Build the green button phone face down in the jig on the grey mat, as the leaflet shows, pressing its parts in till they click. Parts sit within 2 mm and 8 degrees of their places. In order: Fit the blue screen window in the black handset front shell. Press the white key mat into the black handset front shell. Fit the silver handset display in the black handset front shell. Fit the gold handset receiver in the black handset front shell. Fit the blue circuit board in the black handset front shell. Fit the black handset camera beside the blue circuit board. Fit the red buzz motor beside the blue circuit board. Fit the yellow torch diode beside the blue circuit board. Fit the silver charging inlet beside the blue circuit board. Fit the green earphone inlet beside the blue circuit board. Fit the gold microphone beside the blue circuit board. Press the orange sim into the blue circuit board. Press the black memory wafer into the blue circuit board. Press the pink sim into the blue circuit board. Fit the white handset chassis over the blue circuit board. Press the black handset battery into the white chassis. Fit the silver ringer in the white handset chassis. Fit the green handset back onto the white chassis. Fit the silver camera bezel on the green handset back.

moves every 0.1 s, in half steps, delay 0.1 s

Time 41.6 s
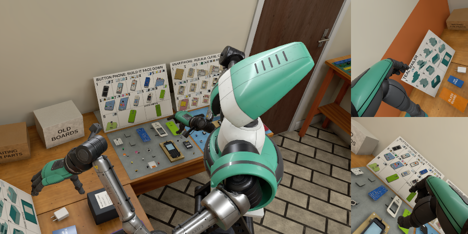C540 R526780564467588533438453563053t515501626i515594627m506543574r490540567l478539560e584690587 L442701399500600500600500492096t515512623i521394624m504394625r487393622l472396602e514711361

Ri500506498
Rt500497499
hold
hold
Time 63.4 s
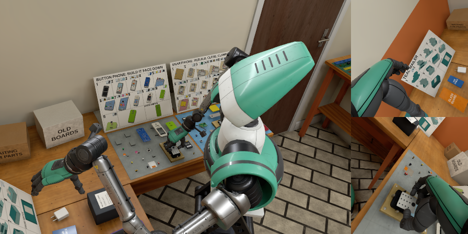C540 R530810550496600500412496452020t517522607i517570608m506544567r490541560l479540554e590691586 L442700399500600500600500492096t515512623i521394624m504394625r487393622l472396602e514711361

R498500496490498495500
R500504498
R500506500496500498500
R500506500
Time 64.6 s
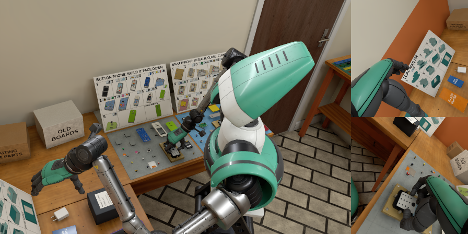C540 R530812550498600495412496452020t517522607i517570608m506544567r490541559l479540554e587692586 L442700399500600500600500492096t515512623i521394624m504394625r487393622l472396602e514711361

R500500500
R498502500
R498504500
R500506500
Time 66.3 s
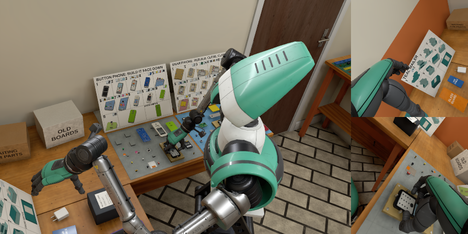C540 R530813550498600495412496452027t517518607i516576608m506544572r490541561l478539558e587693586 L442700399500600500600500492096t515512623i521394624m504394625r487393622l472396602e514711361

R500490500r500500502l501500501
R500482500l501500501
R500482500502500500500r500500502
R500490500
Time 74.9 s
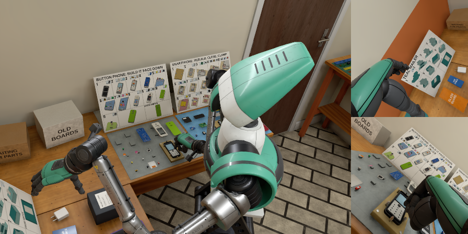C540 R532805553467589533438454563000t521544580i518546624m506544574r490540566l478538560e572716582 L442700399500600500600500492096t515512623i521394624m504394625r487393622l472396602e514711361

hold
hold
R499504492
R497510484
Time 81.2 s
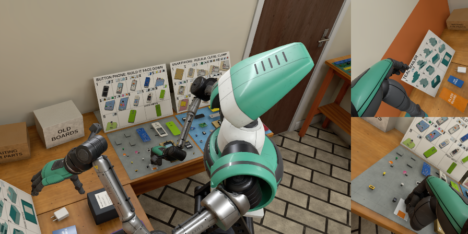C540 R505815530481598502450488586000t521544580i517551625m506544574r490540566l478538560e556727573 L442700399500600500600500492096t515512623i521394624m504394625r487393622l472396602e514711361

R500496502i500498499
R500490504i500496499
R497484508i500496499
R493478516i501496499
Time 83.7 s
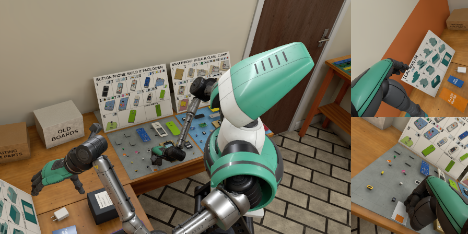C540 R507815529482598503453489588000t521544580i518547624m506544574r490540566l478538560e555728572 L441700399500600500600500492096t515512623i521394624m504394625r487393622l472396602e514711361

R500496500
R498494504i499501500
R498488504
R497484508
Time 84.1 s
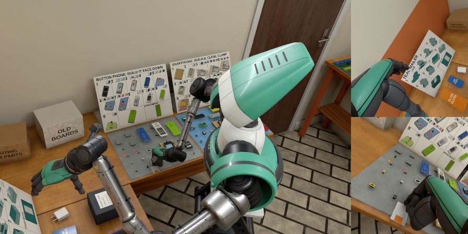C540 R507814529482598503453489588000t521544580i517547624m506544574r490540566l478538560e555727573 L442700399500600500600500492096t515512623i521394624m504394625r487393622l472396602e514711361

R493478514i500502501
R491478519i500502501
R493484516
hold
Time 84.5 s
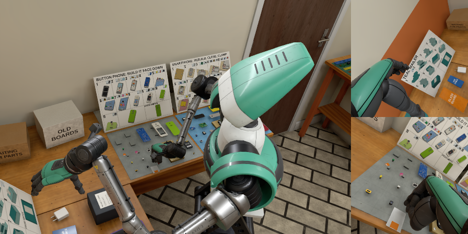C540 R505810532482598503453489588000t521544580i517548625m506544574r490540566l478538560e557724575 L442700399500600500600500492096t515512623i521394624m504394625r487393622l472396602e514711361

hold
hold
R500490498500494500500
R502480498498486498500
R502480496496480496500
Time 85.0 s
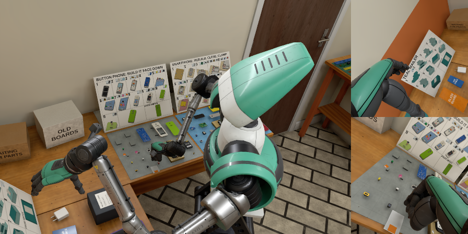C540 R505808532482598502451489586000t521544580i518548625m506544574r490540566l478538560e558722577 L441701399500600500600500492096t515512623i521394624m504394625r487393622l472396602e514711361

R505488492494474496500
R505494488492470495500
R505498488492470493500e513472515
R505500488494470494500
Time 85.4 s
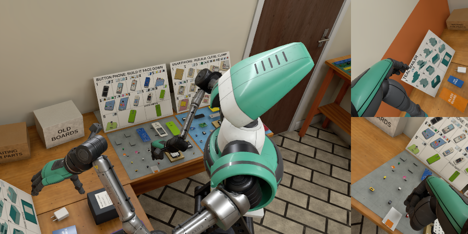C540 R506806530486599495435494576000t521544580i518548625m506544574r490540566l478538560e561717580 L442700399500600500600500492096t515512623i521394624m504394625r487393622l472396602e514711361

R503500490494472494500
R503500492494476494500
R502500496496484496500
R502500498498492498500
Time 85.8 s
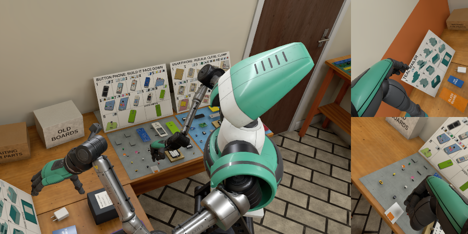C540 R507806528492599490422500563000t521544580i518548625m506544574r490540566l478538560e563713582 L442700399500600500600500492096t515512623i521394624m504394625r487393622l472396602e514711361

R500498500500496500500
hold
hold
hold
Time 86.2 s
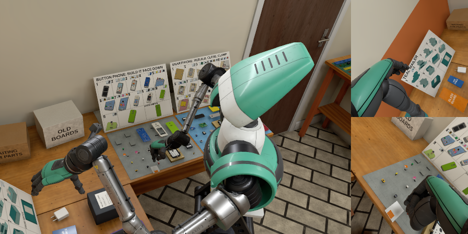C540 R507806528492599489420500560000t521544580i518548625m506544574r490540566l478538560e564713582 L442700399500600500600500492096t515512623i521394624m504394625r487393622l472396602e514711361

R500500500t499500508i498509502
Rt498493527i497527504
Rt496470542i498540503
Rt495447534i499547499l501500500
Rt496452516i500534496
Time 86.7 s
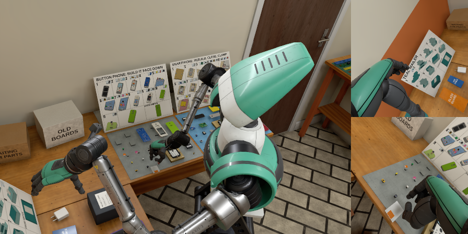C540 R507806528492599489420500561031t517518623i515584629m506544574r490540566l478539560e564713582 L442700399500600500600500492096t515512623i521394624m504394625r487393622l472396602e514711361

Rt498472501i500522495
Rt499489498
hold
hold
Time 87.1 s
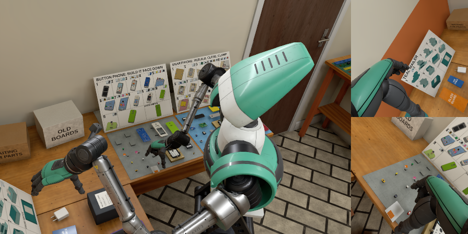C540 R507806528492599489420500561070t515488623i515603625m506544574r490540566l479538560e564713582 L442700399500600500600500492096t515512623i521394624m504394625r487393622l472396602e514711361

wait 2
R500502498500492500500t500505501i500499500
R500502498500484500500t500511502i500493501
R500506498500474500500t500515501i500489501
R502508498500466500500t500513497i500492500
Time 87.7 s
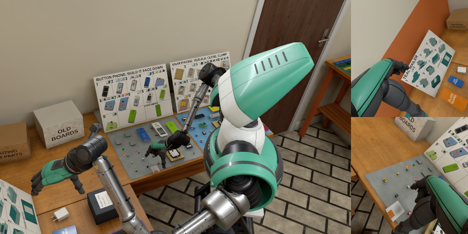C540 R507807527493599489416500554059t515495624i515596627m506544574r490540566l479538560e565712582 L442700399500600500600500492096t515512623i521394624m504394625r487393622l472396602e514711361

R502510496500462500500t500510492i500496498
R502510494500462500500t500510486i500494491
R500510494500462500500t501510485i500491485
R500510494500460500500t501508490i501490483
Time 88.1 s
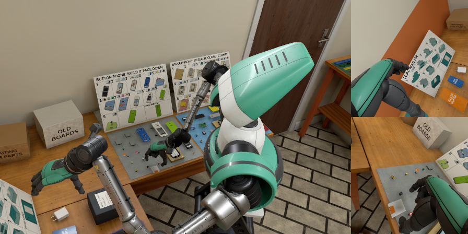C540 R507809526496599488405500530038t515511614i515585622m506544574r490540566l479538560e568709584 L442700399500600500600500492096t515512623i521394624m504394625r487393622l472396602e514711361

R500510494500460500500t501505495i501492490
R500510494500462500500t500503498i500497496
R500510494500462500500t500503499i500501500l500501500
R502510494500462500500t500506498i500497498m500500498r500500498l500501499
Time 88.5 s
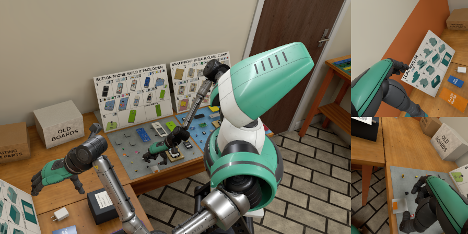C540 R507811525500599488400500503027t516518607i516576608m506544574r490540566l479538560e569708584 L442700399500600500600500492096t515512623i521394624m504394625r487393622l472396602e514711361

R503506492500462500500t500501500i500497499m500499500r500500499l500501500
R501502492500462500500t500502500i501494499m500500499r500500499l501500499
R498502494500462498500t500497501i500500501m500500501r500500501l501500501
R500506496500464498500e484492499
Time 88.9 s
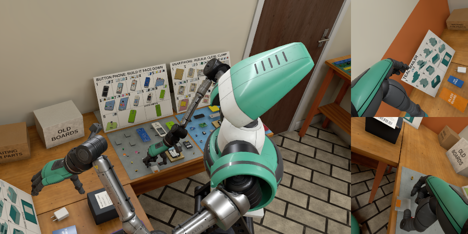C540 R508812523503599489403500475022t516521606i517572607m506544573r490540565l479539559e568707584 L442700399500600500600500492096t515512623i521394624m504394625r487393622l472396602e514711361

R500510496500470500500
R500514498500478502500i500501500
R500512498498486500500
hold
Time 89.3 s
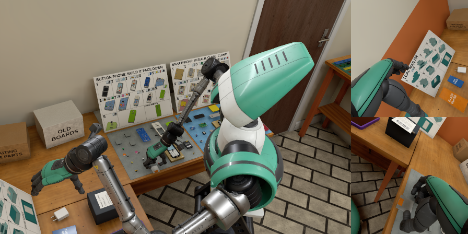C540 R508815523505599490410500457025t516519607i516574608m506544574r490540566l479539560e565707584 L441701399500600500600500492096t515512623i521394624m504394625r487393622l472396602e514711361

R500498500500500500500
hold
hold
R500514500500502500500
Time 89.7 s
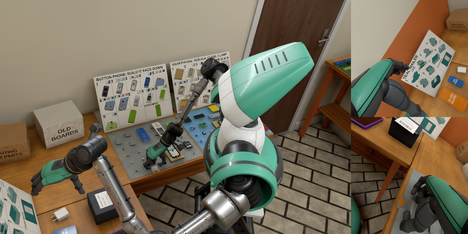C540 R508815523505599489410500456025t516519607i516575608m506544574r490540566l479539560e565706584 L442700399500600500600500492096t515512623i521394624m504394625r487393622l472396602e514711361

R500524500
R502524500500502500500
R500514500
R500506500
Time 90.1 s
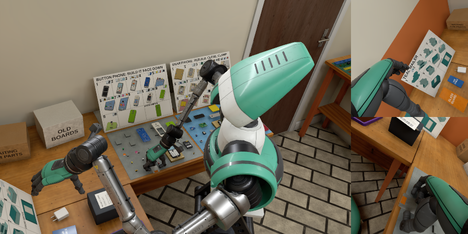C540 R508819523505599489410500457025t516519606i517574607m506544574r490540566l479539560e565709583 L441700399500600500600500492096t515512623i521394624m504394625r487393622l472396602e514711361

hold
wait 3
Rt500503500i500498500
Rt500505500i500495500
hold
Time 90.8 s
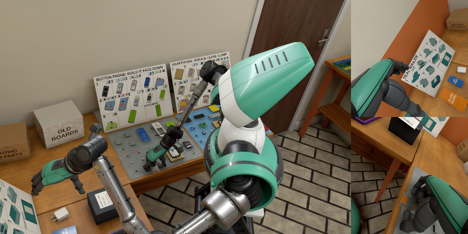C540 R508819523505599489410500457024t516520606i517574607m506544574r490540566l479539560e565709583 L442700399500600500600500492096t515512623i521394624m504394625r487393622l472396602e514711361

Ri501496501
Rt501502501i501496501
Ri501496501
Rt500499500i500499500
Rt500502499i500498499m500500498r500500498l500500498
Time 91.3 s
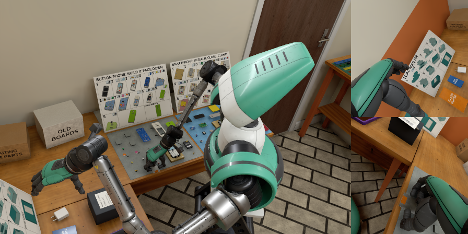C540 R508819523505599489410500457019t517522606i518568608m506544574r490540566l479539560e565709583 L442700399500600500600500492096t515512623i521394624m504394625r487393622l472396602e514711361

Rm500500497r500500497
Rt500504499i500497499m500500497l500500497
Rt500503500m500500497r500500497
R500502500m500500497r500500497l500500498
Rm500500497r500500497l500500498
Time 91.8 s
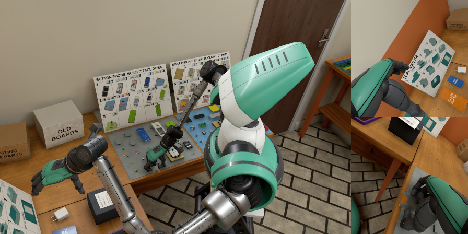C540 R508819523505599489410500457019t516523606i517569607m506544570r490540562l479539557e565709583 L442700399500600500600500492096t515512623i521394624m504394625r487393622l472396602e514711361

hold
R500500500m500500498r500501498l500501498
hold
R500498500
R500494500
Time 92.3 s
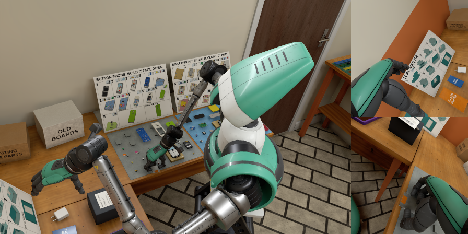C540 R508819523505599490410500457019t517523607i517569607m506544567r490541559l478540554e565709583 L442700399500600500600500492096t515512623i521394624m504394625r487393622l472396602e514711361

R500490500
R500488500
R500488500
R500490500
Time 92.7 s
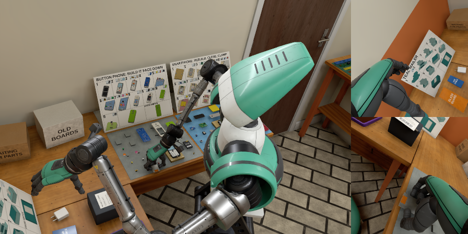C540 R508817523505599489410500457019t517523607i517569607m506544567r490541559l478540554e565708583 L442700399500600500600500492096t515512623i521394624m504394625r487393622l472396602e514711361

R500492500
R500494500
hold
hold
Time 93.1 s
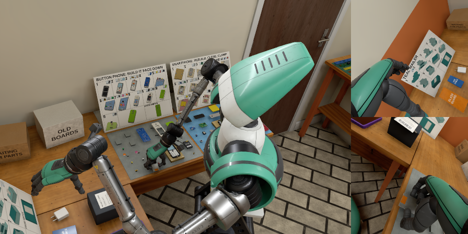C540 R508816523505599489410500457019t517523607i517569607m506544567r490541559l478540554e566707584 L442700399500600500600500492096t515512623i521394624m504394625r487393622l472396602e514711361

R500500500
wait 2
R500498500
R502494502
R502492504
R502490504
R504488504502500500500
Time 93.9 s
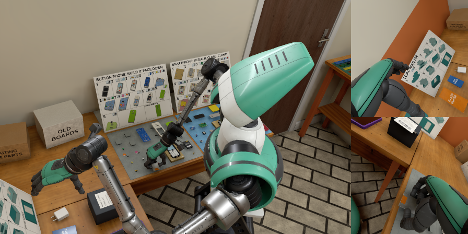C540 R508815523505599490410500457019t517523607i517569607m506544567r490541559l478540554e566706584 L442700399500600500600500492096t515512623i521394624m504394625r487393622l472396602e514711361

R504486504
R504484506
R505486512502498502500
R507486515
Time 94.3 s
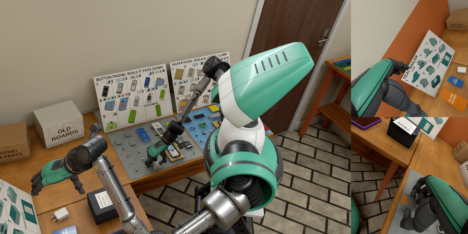C540 R509812524505599490410500457019t517523607i517569607m506544567r490541559l478540554e568704585 L442700399500600500600500492096t515512623i521394624m504394625r487393622l472396602e514711361

R511488519502498500500
R512490523502498500500
R512492527
R514494529504498502500
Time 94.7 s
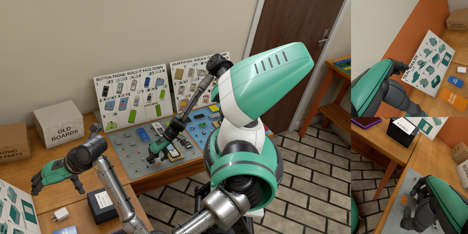C540 R511809529504600492411500455019t517523607i517569607m506544567r490541559l478540554e573701586 L442700399500600500600500492096t515512623i521394624m504394625r487393622l472396602e514711361

R516494533
R517496535504498500500
R519498538
R517498537504498500500
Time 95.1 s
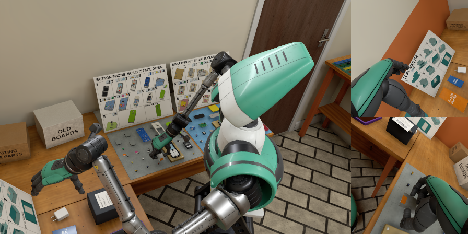C540 R513808535503600494411500454019t517523607i517569607m506544567r490541559l478540554e577698586 L442700399500600500600500492096t515512623i521394624m504394625r487393622l472396602e514711361

R517500537504498502500
R517500537
R519500538502500500500
R517500537504500500500
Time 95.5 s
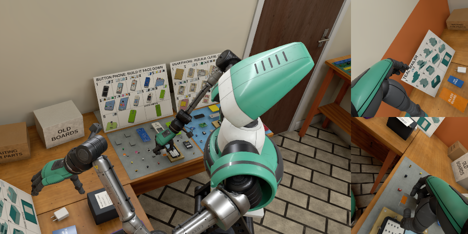C540 R517808544502600497412500453019t517523607i517569607m506544567r490541559l478540554e583695586 L442700399500600500600500492096t515512623i521394624m504394625r487393622l472396602e514711361

R517502535504498502500
R516502531
R516502529502498500500
R514502527504498500500
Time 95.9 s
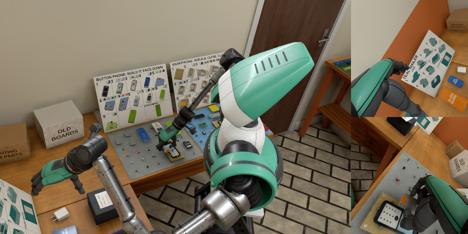C540 R521809551501600499412500453019t517523607i517569607m506544567r490541559l478540554e586693586 L442700399500600500600500492096t515512623i521394624m504394625r487393622l472396602e514711361

R512502525
R510500523504498502500
R511502521
R509502517
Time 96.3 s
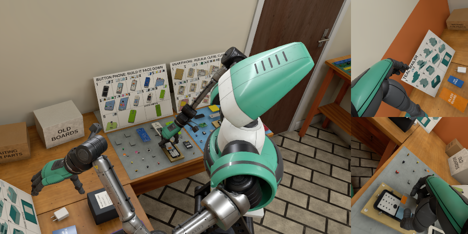C540 R523809556500600501413501451019t517523607i517569607m506544567r490541559l478540554e588691586 L441700399500600500600500492096t515512623i521394624m504394625r487393622l472396602e514711361

R509506513502500500500
R505506510
R503504510
R504504506
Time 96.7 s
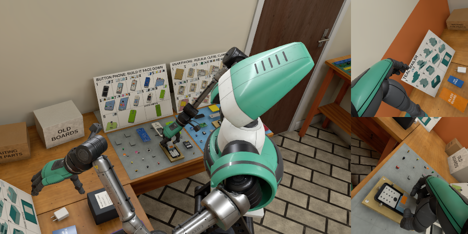C540 R524810559499600502413501451019t517523607i517569607m506544567r490541559l478540554e588692586 L442700399500600500600500492096t515512623i521394624m504394625r487393622l472396602e514711361

R504504504502498500500
R502502502
hold
hold
